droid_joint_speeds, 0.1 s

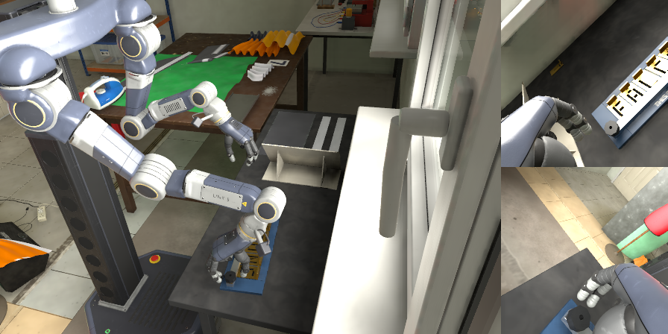R joints -16 46 26 37 -33 -115 156, 478 -206 761, 0 0 -100, -93 -38 -1, 47, tips 15 15 124, 24 78 125, 6 78 125, -10 40 66, -21 40 59. L joints 3 -11 -5 124 2 -75 -4, 386 172 853, 1 0 -100, -99 11 0, 43, tips 16 -17 125, 23 -76 125, 6 -76 126, -10 -40 66, -22 -39 59. Torso joints 598. Base. Camera 794 -834 1579, -29 77 -57, 95 30 -7

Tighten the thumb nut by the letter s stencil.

[-0.25, -0.56, -0.60, 0.82, -0.19, 0.14, -1.46, 0.50, 0.000, 0.000, 0.000, 0.000, 0.000, 0.000, 0.000, 0.000, 0.000, 0.000, 0.000, 0.000, 0.000, 0.000, 0.000, 0.00, 0.00, 0.00, 0.00, 0.00, 0.00, 0.00, 0.55, 0.000, 0.000, 0.000, 0.000, 0.000, 0.000, 0.000, 0.000, 0.000, 0.000, 0.000, 0.000, 0.000, 0.000, 0.000, 0.000, 0.000, 0.000, 0.00]
